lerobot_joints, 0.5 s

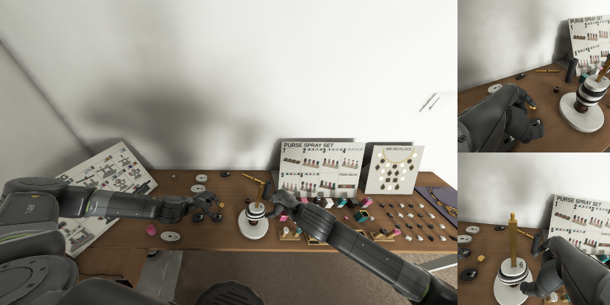R joints 39 40 -66 123 19 -69 89, 406 -50 947, 4 44 -90, 100 -9 0, 40, tips 16 8 125, 15 82 126, 7 44 65, -10 41 57, -22 40 52. L joints 53 64 -99 120 0 -36 120, 378 165 877, 6 -53 -84, -99 -12 0, 25, tips 15 -19 124, 15 -74 125, 6 -43 73, -10 -41 65, -21 -39 59. Torso joints 395. Base. Head 15 42. Camera 72 24 1494, 72 19 -66, 26 -97 0
{"right_j1.pos": 39.2, "right_j2.pos": 40.3, "right_j3.pos": -65.6, "right_j4.pos": 123.4, "right_j5.pos": 19.5, "right_j6.pos": -68.8, "right_j7.pos": 89.1, "right_grip.pos": 41, "right_thumb_x.pos": 16.5, "right_thumb_y.pos": 8.4, "right_thumb_z.pos": 124.6, "right_index_x.pos": 15.3, "right_index_y.pos": 81.9, "right_index_z.pos": 125.6, "right_middle_x.pos": 6.5, "right_middle_y.pos": 44.0, "right_middle_z.pos": 65.1, "right_ring_x.pos": -10.0, "right_ring_y.pos": 41.0, "right_ring_z.pos": 57.5, "right_little_x.pos": -21.7, "right_little_y.pos": 40.3, "right_little_z.pos": 52.3, "left_j1.pos": 53.2, "left_j2.pos": 63.6, "left_j3.pos": -98.6, "left_j4.pos": 120.1, "left_j5.pos": 0.4, "left_j6.pos": -35.5, "left_j7.pos": 120.2, "left_grip.pos": 26, "left_thumb_x.pos": 15.2, "left_thumb_y.pos": -18.8, "left_thumb_z.pos": 124.0, "left_index_x.pos": 15.2, "left_index_y.pos": -73.7, "left_index_z.pos": 125.4, "left_middle_x.pos": 6.4, "left_middle_y.pos": -43.4, "left_middle_z.pos": 73.3, "left_ring_x.pos": -9.7, "left_ring_y.pos": -40.5, "left_ring_z.pos": 64.7, "left_little_x.pos": -21.0, "left_little_y.pos": -39.5, "left_little_z.pos": 58.7, "t1.pos": 394.7, "forward.pos": 0.0, "left.pos": 0.0, "turn_left.pos": 0.0, "pan.pos": 15.1, "tilt.pos": 41.5}

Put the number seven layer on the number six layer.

{"right_j1.pos": 46.9, "right_j2.pos": 55.3, "right_j3.pos": -62.9, "right_j4.pos": 127.5, "right_j5.pos": 43.0, "right_j6.pos": -56.2, "right_j7.pos": 73.5, "right_grip.pos": 45, "right_thumb_x.pos": 15.7, "right_thumb_y.pos": 6.8, "right_thumb_z.pos": 124.6, "right_index_x.pos": 14.6, "right_index_y.pos": 86.5, "right_index_z.pos": 125.4, "right_middle_x.pos": 6.5, "right_middle_y.pos": 43.9, "right_middle_z.pos": 74.0, "right_ring_x.pos": -10.0, "right_ring_y.pos": 40.1, "right_ring_z.pos": 63.5, "right_little_x.pos": -20.9, "right_little_y.pos": 39.2, "right_little_z.pos": 57.6, "left_j1.pos": 42.7, "left_j2.pos": 63.5, "left_j3.pos": -94.3, "left_j4.pos": 110.7, "left_j5.pos": -12.0, "left_j6.pos": -28.2, "left_j7.pos": 128.0, "left_grip.pos": 31, "left_thumb_x.pos": 15.1, "left_thumb_y.pos": -15.4, "left_thumb_z.pos": 124.4, "left_index_x.pos": 15.2, "left_index_y.pos": -78.3, "left_index_z.pos": 125.6, "left_middle_x.pos": 6.4, "left_middle_y.pos": -43.2, "left_middle_z.pos": 74.6, "left_ring_x.pos": -9.8, "left_ring_y.pos": -40.9, "left_ring_z.pos": 65.7, "left_little_x.pos": -21.4, "left_little_y.pos": -39.4, "left_little_z.pos": 58.9, "t1.pos": 394.9, "forward.pos": 0.1, "left.pos": 0.2, "turn_left.pos": 0.0, "pan.pos": 15.2, "tilt.pos": 41.5}
